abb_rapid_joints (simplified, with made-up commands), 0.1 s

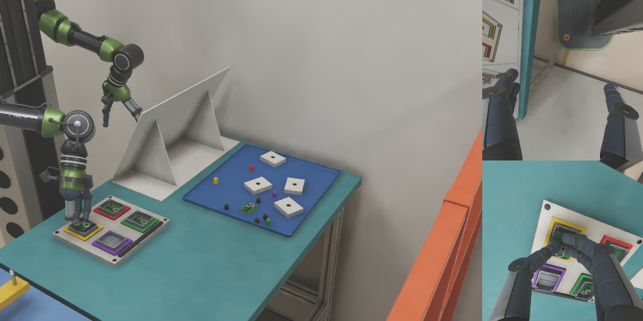R joints -21 -37 114 -37 -89 -74, 200 -238 912, -5 2 -100, -16 99 3, 4, tips 0 -11 145, 12 8 146, -12 11 147. L joints -4 -49 124 0 -108 -1, 99 220 945, 12 -1 -99, -99 9 -12, 126, tips 0 75 145, 12 -74 147, -12 -74 147. Torso joints 832. Base. Camera 872 -1138 1695, -23 83 -50, 96 27 1
T_ROB_R: MoveAbsJ [-21.2,-36.8,113.7,-36.6,-89.1,-74.1], v10, fine, tool0;
T_ROB_R: g_MoveTo 3.6;
T_ROB_R: Set_thumb [0.0,-11.3,145.1];
T_ROB_R: Set_index [11.5,7.7,145.7];
T_ROB_R: Set_middle [-11.5,11.2,146.9];
T_ROB_L: MoveAbsJ [-4.3,-49.1,124.2,-0.3,-108.0,-0.7], v10, fine, tool0;
T_ROB_L: g_MoveTo 126.1;
T_ROB_L: Set_thumb [0.0,75.2,145.4];
T_ROB_L: Set_index [11.5,-74.1,146.5];
T_ROB_L: Set_middle [-11.5,-74.1,146.5];
Set_torso [831.7];
Set_base [0.0,0.0,0.0];

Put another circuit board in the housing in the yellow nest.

T_ROB_R: MoveAbsJ [-21.6,-36.8,112.4,-36.8,-87.7,-73.4], v60, fine, tool0;
T_ROB_R: g_MoveTo 0.0;
T_ROB_R: Set_thumb [0.0,-8.0,144.6];
T_ROB_R: Set_index [11.5,7.6,145.7];
T_ROB_R: Set_middle [-11.5,7.3,145.8];
T_ROB_L: MoveAbsJ [-4.2,-49.1,124.2,-0.4,-108.0,-0.8], v10, fine, tool0;
Set_base [0.0,0.1,0.0];
